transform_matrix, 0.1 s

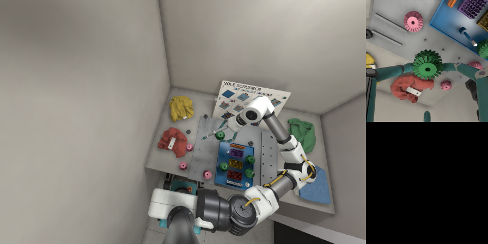R 415 -153 965, -12 34 -93, -99 4 14, 97, tips 0 -32 201, 29 21 201, -83 48 200. Base. Camera 111 2 1791, 40 7 -92, 16 -99 -1
matrix: -0.088 -0.989 -0.121 0.415 -0.940 0.042 0.338 -0.153 -0.329 0.144 -0.933 0.965; gripper: 0.097; thumb: 0.000 -0.032 0.201; index: 0.029 0.021 0.201; middle: -0.083 0.048 0.200
base: 0.000 0.000 0.000

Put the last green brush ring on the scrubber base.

matrix: -0.066 -0.988 -0.139 0.372 -0.941 0.016 0.339 -0.186 -0.333 0.153 -0.931 0.959; gripper: 0.082; thumb: 0.000 -0.025 0.200; index: 0.022 0.011 0.200; middle: -0.083 0.048 0.199
